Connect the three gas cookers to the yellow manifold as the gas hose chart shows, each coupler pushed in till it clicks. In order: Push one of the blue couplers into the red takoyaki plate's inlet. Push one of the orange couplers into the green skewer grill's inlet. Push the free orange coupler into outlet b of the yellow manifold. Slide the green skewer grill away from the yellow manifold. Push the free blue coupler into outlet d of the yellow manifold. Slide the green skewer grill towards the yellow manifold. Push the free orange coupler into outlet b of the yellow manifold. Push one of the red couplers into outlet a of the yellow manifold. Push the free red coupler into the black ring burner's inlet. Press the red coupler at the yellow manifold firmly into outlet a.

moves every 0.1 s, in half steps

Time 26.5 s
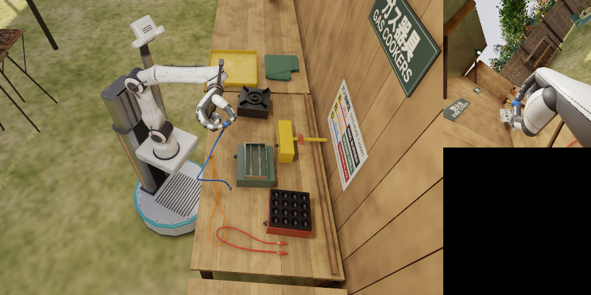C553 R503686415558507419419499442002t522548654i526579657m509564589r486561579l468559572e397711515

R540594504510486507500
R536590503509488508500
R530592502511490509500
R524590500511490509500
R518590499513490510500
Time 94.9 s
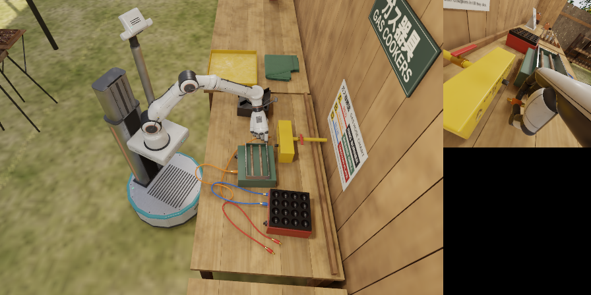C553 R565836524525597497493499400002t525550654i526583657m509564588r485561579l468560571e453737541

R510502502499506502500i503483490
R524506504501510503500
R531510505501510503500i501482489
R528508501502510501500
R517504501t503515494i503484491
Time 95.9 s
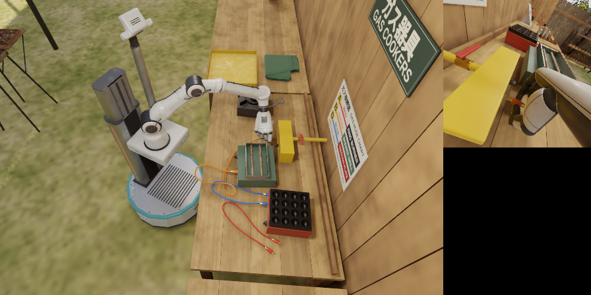C553 R572839525523597496485500401002t525550654i526582656m509564588r486562578l468560571e461746543

R506498501t503516494i503484491r500500501
R515498500t504516493i504483490
R513500499
Rt504515494
Rt503511496i499486492r500500499
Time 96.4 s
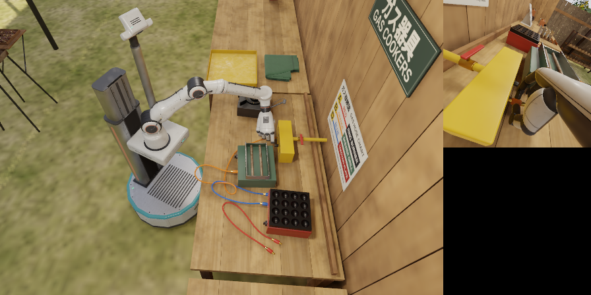C553 R574839525523597496485500401001t525551654i530582656m509564589r486562579l469560572e463749543

Rt504513495i499485491
Rt504515494i501483490
Rt504516493
hold
hold
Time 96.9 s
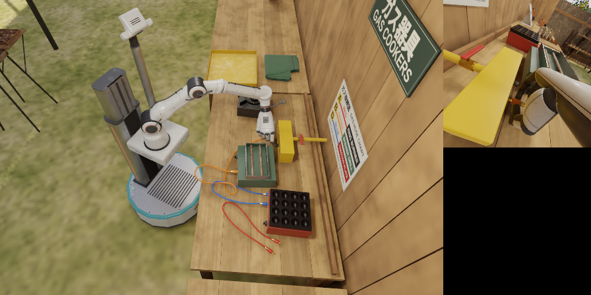C553 R574839525523597496485500401002t525550654i528582656m509564589r486561579l469560572e463748543

R502496501
R506498501
R507500499
R509498500
R509498500
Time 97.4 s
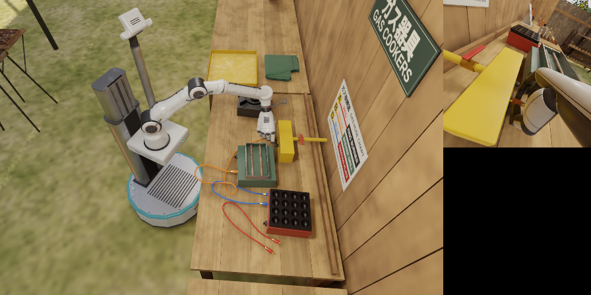C553 R575839525523597496485500401001t524551654i528583656m509564589r486561579l469560572e464750543

hold
R507498499
Rt507515494i501482490r499500500
hold
hold
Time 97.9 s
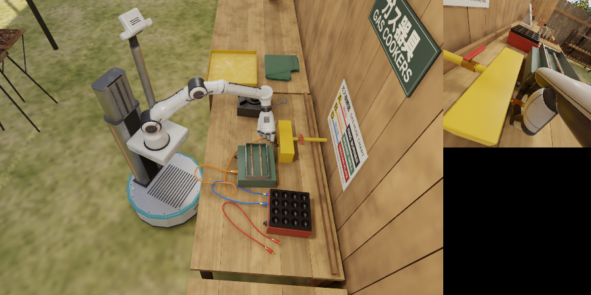C553 R576839526524597496485500401001t523551654i526582656m509564589r485561579l469560572e464750543

hold
R498498499
R493496501
R493496501
R496496500
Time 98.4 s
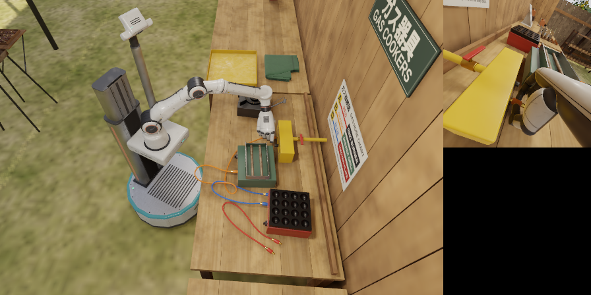C553 R575839526524597496486500401002t526550654i526582656m509564589r485561579l469560572e463749543

R503496499t505516493i503484491
R507496499
R505498498
R504496500
hold
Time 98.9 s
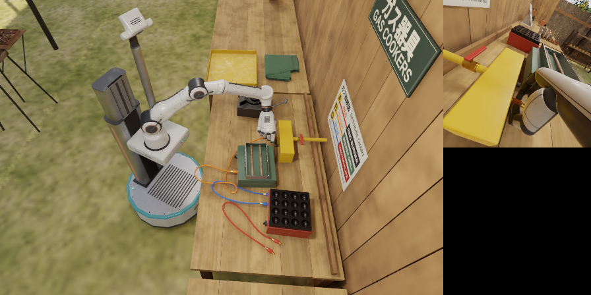C553 R576839525523597496485500401002t526550654i526582656m509564589r485561579l469560572e464750543

hold
hold
R502496501
R504496500501500503500
R504496500
R504496500
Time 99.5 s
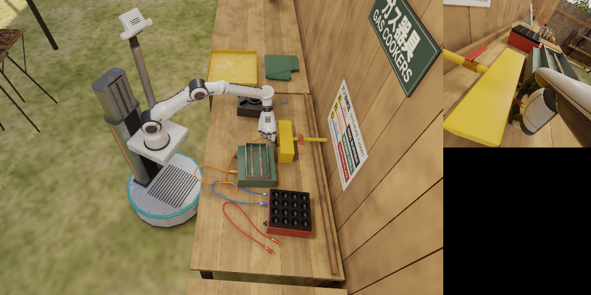C553 R577839525522597497485500401002t526550654i526582656m509564589r485561579l469560572e465751543

R504496502499498502500
R502496501
R502498501500500500500
hold
hold
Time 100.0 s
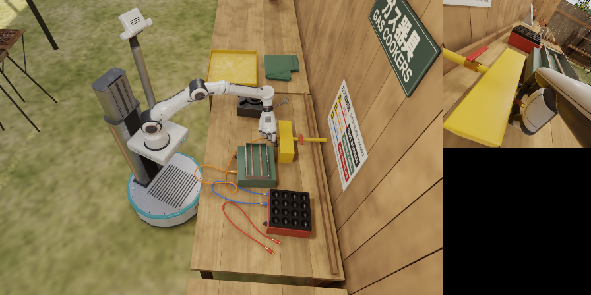C553 R577839525522598497486500401002t526550654i526582656m509564589r485561579l469560572e465752543

R504496500500502500500
R509496500501504498500
R513498499499506497500
R515496500499508497500
R517496501500508500500t501516492
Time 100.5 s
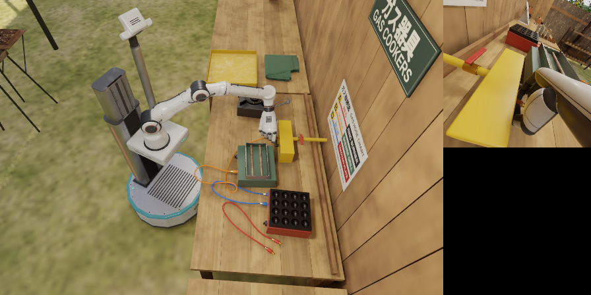C553 R578839525523597496480500402001t525551653i525583656m509564589r485561579l469560572e467755543

R518496499500506500500
R513498499499504502500
R509500500500502504500
hold
hold
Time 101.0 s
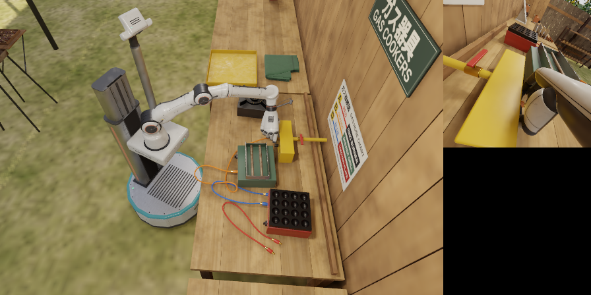C553 R580839525521598495477500403000t521552653i525583656m509564589r485561579l469560572e470761543

hold
R498500499500496500500
R492498499500492500500
R487498499499490502500
R485498500499492502500
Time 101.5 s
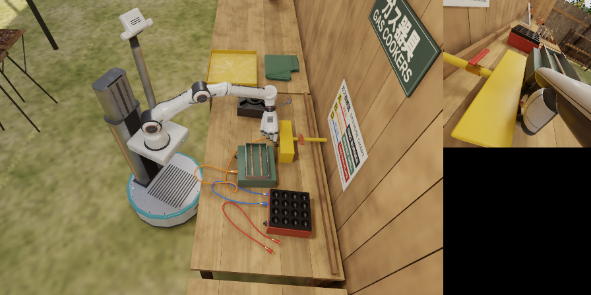C553 R580839525522598496483500401001t524551653i526583656m509564589r485561579l469560572e468756543

R485498500
hold
R489500500500500500500
hold
hold
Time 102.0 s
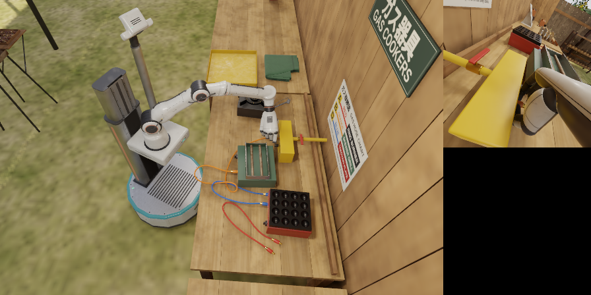C553 R579838525522598496485500401001t524551654i526582656m509564589r485561579l469560572e467754543

R496498500t501512494i502487494
R500498500t500504498i501496498
R500500500t500499500i500501500l500500501
Rt501499500l500500501
Rt501498500i500501500l501500500
Rt501498500i500502500l501500500
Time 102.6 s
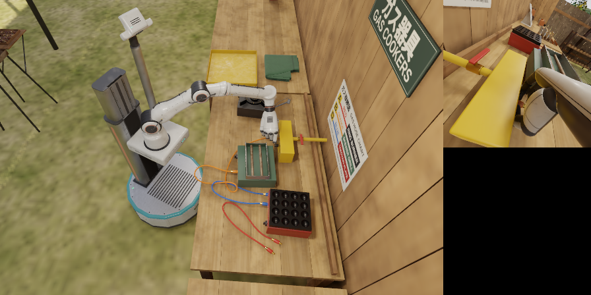C553 R579839525522598496484500401004t524549654i525584656m509564589r485561579l468560572e467755543

R498498499t500494501i499506500m500499503r500499502l501499501
Rt500493501i499507500m500499508r500500505l500500504
Rt500495501m500499508r501497508l501498505
Ri499504500m500500509r500499504l501497508
Ri499503501m500499508r501496506
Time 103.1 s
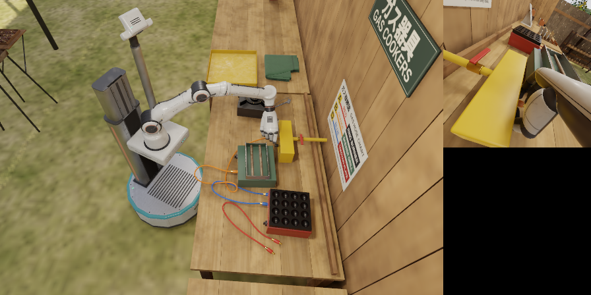C553 R579839525522598496484500401013t524542655i525590656m509563597r486559586l469558577e467755543

R497494497m500500503r500497505l500500504
R494472498m500500503r500498505l501500502
R493446497t500498500i499505501m500500503l501500502
R486426496502494501500i500502500r500501502
R481420494502488501500t500497500r500501502l501499502
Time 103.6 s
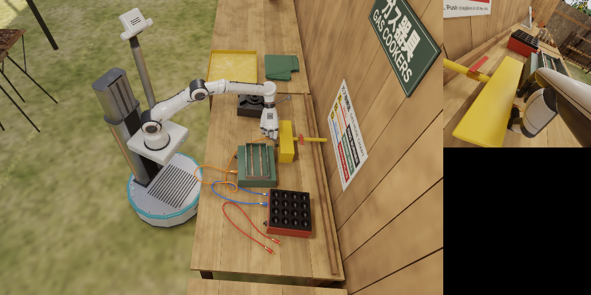C553 R579831524522598496485500401016t524541655i524595657m509562605r486556592l470556583e464750542

R480418485500478500500t499492500i499505499
R481422479499470502500t500497500i500501500
R483426475499466502500t499494500i499506500
R482434477500466500500t500498500i500502500
R481440474500466500500t498493506i498507506
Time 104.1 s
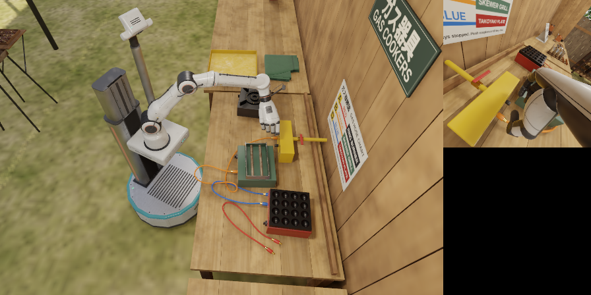C553 R574809519521598503514500401027t523533655i523600657m509562605r486557594l470555585e450733537

R478450471497466501500t498497506i500501500
R476462465497466501500t498495507i499505507
R476474461497466501500i499503505
R473486458497466503500t497496509i498508515
R470494454497466503500t500497507i499502506
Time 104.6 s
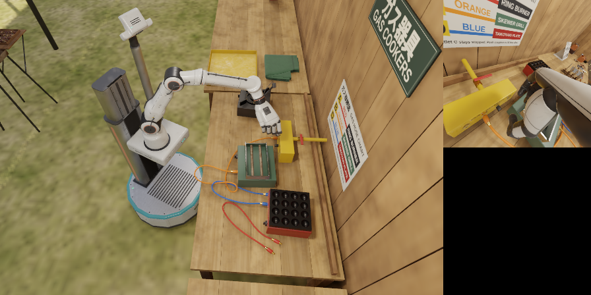C553 R568800510517598506546498411038t521526665i521608668m509562605r486557594l470555585e436723531

R469498451495466502500t500496507i500504508
R471500452495466502500t502498504i501500501
R471500457497466503500t501498504i500506505
R472500455497466503500t504497504i500501502
R471498452497466503500t500493503i500506503
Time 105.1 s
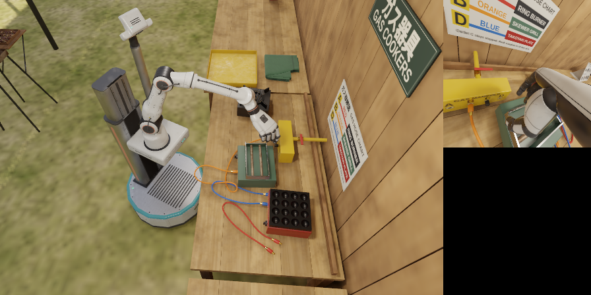C553 R562801499512599507571497429045t522522674i521614676m509562605r486557594l470555585e426718525

R471500452496466505500t500497502i500499501
R473498456497468503500t500494501i500505501
R473498456497468503500t499498500i500501500
R472498455497468503500t499493500i500507500
R471498457497466503500t498500500i500501500
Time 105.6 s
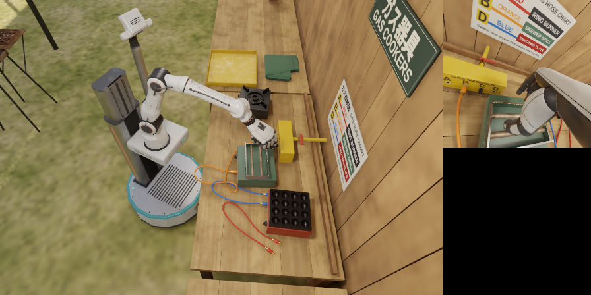C553 R554801485505600505591497459055t522514677i521619678m509562605r486557594l470555585e421716520

R471498457495466502500t499495500i500505500
R472498459497468503500t500497500
R475498463497470503500t500491500i500508500
R479498467497474503500t500497500i500502500
R482498472497478503500t500494500i500506500
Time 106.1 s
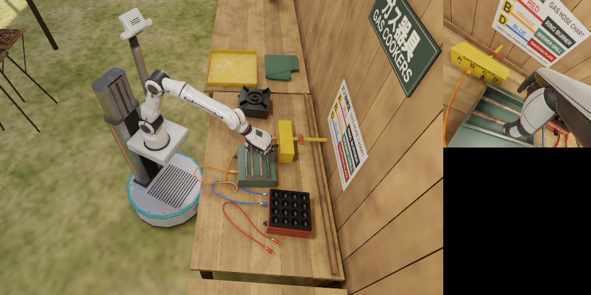C553 R548801475502600501599498488067t521506677i521627678m509562605r486557594l470555585e421717516

R483500479499484502500t500491500i500510500
Rt500485500i500515500
R494498498t501485499i501514499
R498498499499500502500t501488498i501511498
R498498499
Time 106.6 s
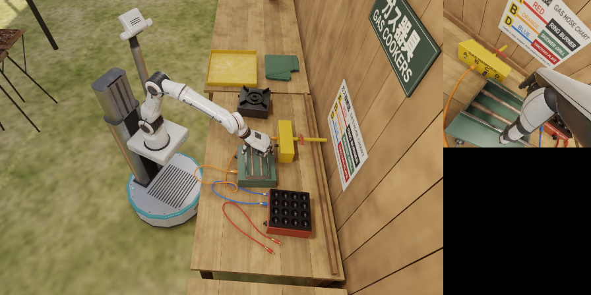C553 R546801472500600501600500495095t522488676i522646677m509562605r486557594l470555585e421717514

hold
hold
hold
hold
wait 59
R496520498501498498500
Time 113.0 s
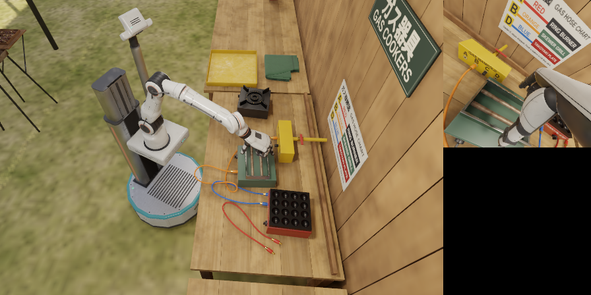C553 R546801472500600501600500495098t522485675i522647677m509562605r486557594l470555585e421717514

R494542498501496498500
R494550498500496500500
R496544500
R499538502
R498536504
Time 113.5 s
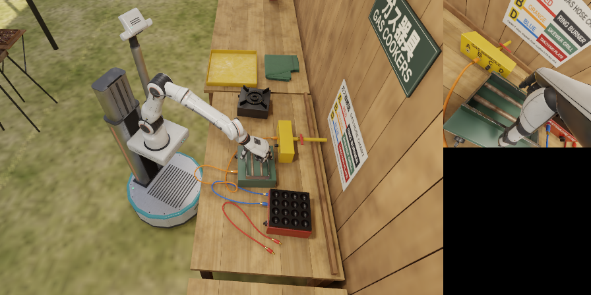C553 R546813472500600501600500497098t522485675i522647677m509562605r486557594l470555585e424718512

R499530502
R499526502
R497516501
hold
hold
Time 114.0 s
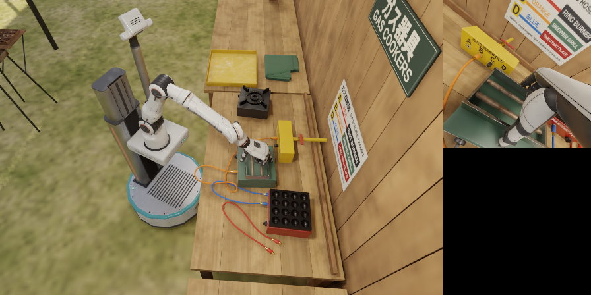C553 R546819472501600501600500497099t522485675i522648676m509562605r486557594l470555585e425719512

Rt500509502i500499500
Rt500514501
Rt500508502i500498501
Rt500512503i500486504m500500498r500501498l500501498
Rt500522504i500473506m500499495r500500496l500500496
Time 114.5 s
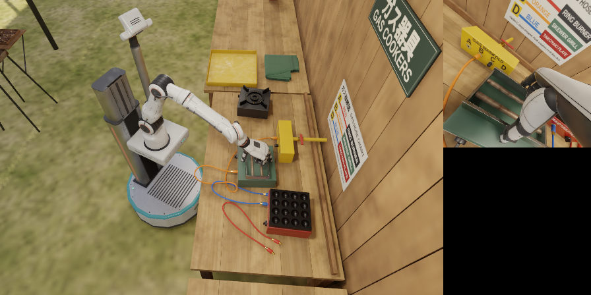C553 R546819472500600501600500497092t522491677i522646677m509562604r486557593l470556584e425719512

Rt500534504i500465506r500500496l501500496
Rm500500495r500500496l501501496
Rt501533503m500500495r500500496l501501496
Ri501470505r500500496
Rm500500496r500501496l500501497
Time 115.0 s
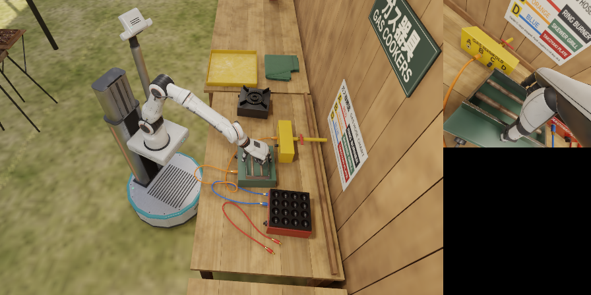C553 R546819472500600501600500497088t522493677i522643678m509561596r486557586l470557577e425719512

R488500503m500500496r500501496l500501497
R477500507
R465500511t501530503m500501496r499501497l500501497
R452498514t502529503r499501497
R442500518
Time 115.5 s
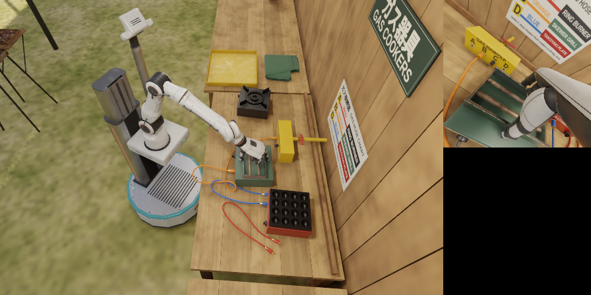C553 R540819474500600501600500497086t521498678i521648676m509563590r486558581l469559573e421717514

R438500521t501528502m500502498r500502498l500501499
R437500525
R438500527
R440500533
R441502540
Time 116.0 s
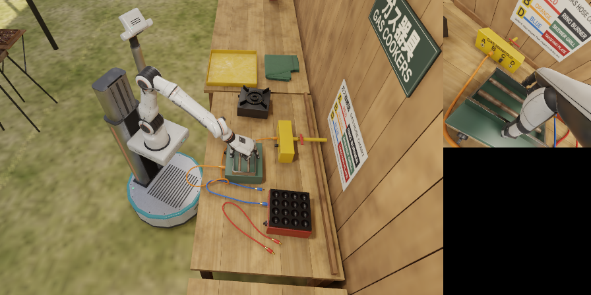C553 R526818480501600501600499495085t523500678i519649675m509564589r486560580l469559572e409713520

R447502547
R451502553
R456500557
R458502560
R463506565501494503500
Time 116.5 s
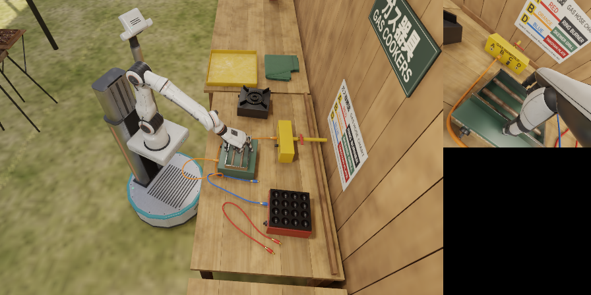C553 R518817492503600500600497494082t520505679i516651674m509564589r486560580l469559572e397711526

R468510569i506462509r499501500
R472510569
R478512567502496505500t506525502
R478512565t508528502i503468507
R477514564t507527502i504467506
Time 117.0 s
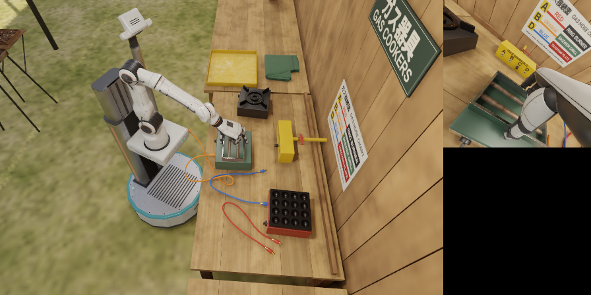C553 R513817507504600500600496495085t514499678i518646676m509564589r485560580l469559572e388711530

R479514558
R480514550501500507500
R482516542
R483516534
R488516523
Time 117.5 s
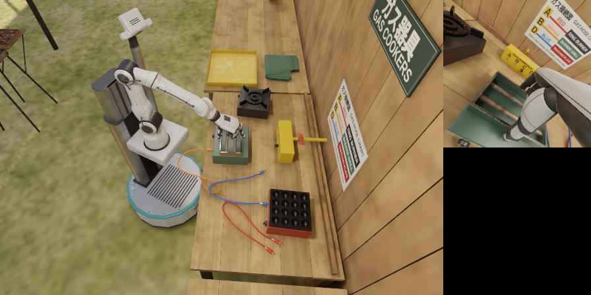C553 R511816516505600499600495495087t515496677i518644677m509564589r485560580l469559572e382711531

hold
hold
hold
hold
hold
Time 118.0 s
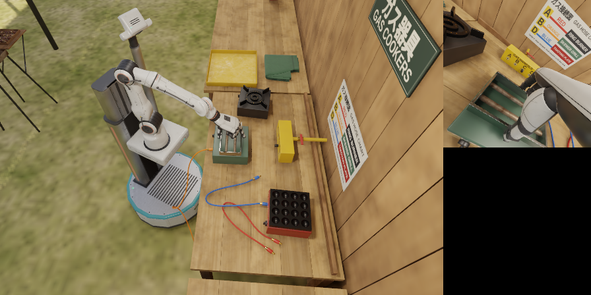C553 R511816516505600500600495495087t514496677i518644677m509564589r485560580l469559572e381711531

hold
hold
hold
R492514508503498514500
R494512504505498519500t505520503i503480505
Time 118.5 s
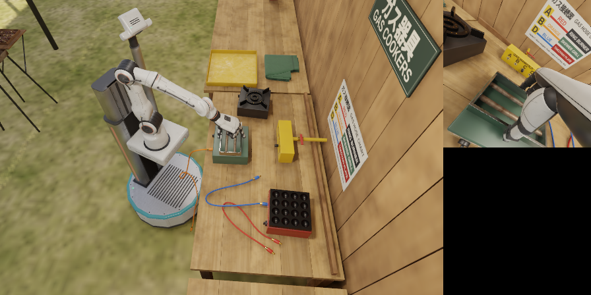C553 R511816516504600501600496495087t516496677i518643677m509564589r485560580l469559572e382711531

R494512504503498519500t501507501i501494502
Rt498500500i500501500
Rt498498500i500502499
Rt499497500i501501500
Rt500498500i501500500
